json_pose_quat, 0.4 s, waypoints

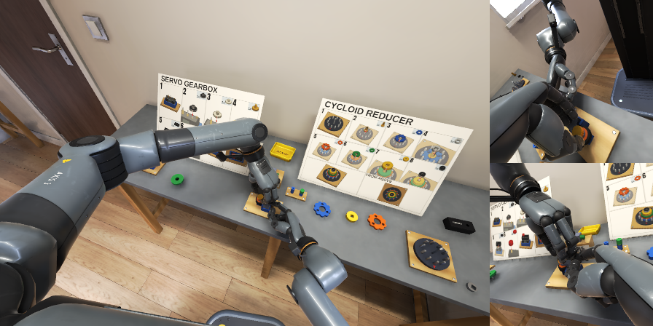R 419 -16 38, 20 80 -57, 98 -22 3, 0, tips 35 77 94, 30 110 121, 6 40 65, -13 38 59. L 493 11 71, 0 1 -100, 65 76 1, 26, tips 17 -25 123, 25 -68 124, 6 -67 124, -13 -42 59. Base. Camera 125 11 671, 63 9 -77, 14 -99 0
{"right": {"position": [0.419, -0.016, 0.038], "rotation": [0.280, -0.686, -0.559, -0.373], "gripper": 0.000, "thumb": [0.035, 0.077, 0.094], "index": [0.030, 0.110, 0.121], "middle": [0.006, 0.040, 0.065], "ring": [-0.013, 0.038, 0.059]}, "left": {"position": [0.493, 0.011, 0.071], "rotation": [0.001, -0.347, -0.938, -0.006], "gripper": 0.026, "thumb": [0.017, -0.025, 0.123], "index": [0.025, -0.068, 0.124], "middle": [0.006, -0.067, 0.124], "ring": [-0.013, -0.042, 0.059]}, "base": [0.000, 0.000, 0.000]}

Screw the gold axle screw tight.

{"right": {"position": [0.418, -0.017, 0.031], "rotation": [0.288, -0.693, -0.555, -0.359], "index": [0.030, 0.105, 0.122]}, "left": {"position": [0.494, 0.008, 0.072], "rotation": [0.001, 0.035, -0.999, -0.002], "gripper": 0.031, "thumb": [0.017, -0.024, 0.123], "index": [0.026, -0.070, 0.125], "middle": [0.006, -0.070, 0.124], "ring": [-0.013, -0.040, 0.066]}}
